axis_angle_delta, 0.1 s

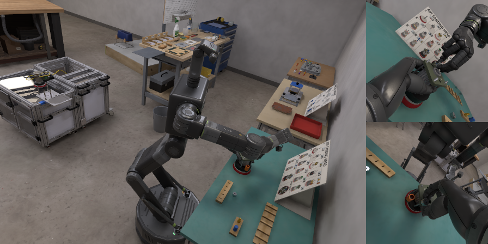R 432 -3 947, -1 0 -100, -98 18 1, 24, tips 14 27 124, 24 65 125, 6 66 125, -10 43 56, -22 42 51. L 388 16 896, 33 -94 -9, -94 -33 1, 52, tips 19 -19 127, 25 -87 127, 2 -86 130, -13 -118 118, -30 -109 99. Base. Camera 105 -1127 1840, -9 82 -56, 97 21 14

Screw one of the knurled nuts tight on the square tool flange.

right position: 0.0 0.0 0.0; rotation: -0.03 0.02 1.00 0.8; gripper: 2.6; thumb: 0.0 0.0 0.0; index: 0.0 0.2 0.0; middle: 0.0 0.0 0.0; ring: 0.0 -0.2 0.6; little: 0.0 -0.2 0.4
left position: 0.0 0.0 0.0; rotation: 0.63 -0.77 -0.05 0.2; gripper: 3.8; thumb: 0.1 -3.1 -0.6; index: -0.1 1.6 0.0; middle: 0.1 1.2 -0.1; ring: 0.0 0.0 0.0; little: -0.1 -0.1 -0.1
base: 0.0 0.0 0.0
